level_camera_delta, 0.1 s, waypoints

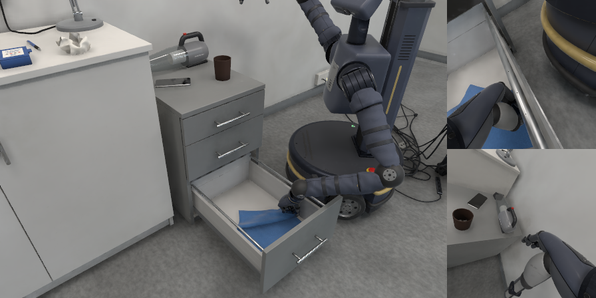R 135 267 1572, 0 100 0, -99 0 12, 96, tips 15 -12 123, 21 106 124, 4 106 125, -13 107 122, -28 104 102. L 292 1037 998, 32 95 -8, 60 -26 -76, 0, tips 16 -36 125, 17 -52 126, 6 -45 62, -10 -43 56, -22 -42 51. Camera 1140, -1 57 82, 100 2 0

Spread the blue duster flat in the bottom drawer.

R501500500 L500499500500500500510t499511499i497481501m500500508r500502508l501503506
